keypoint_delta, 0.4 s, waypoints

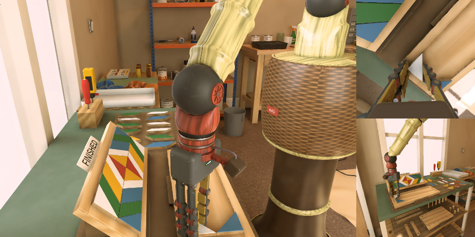R 30 393 423, 0 100 1, 63 -1 78, 34. Base. Camera 445, 0 37 93, 100 1 0

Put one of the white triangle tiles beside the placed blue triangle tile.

R499500500491500486510500509 B500500500
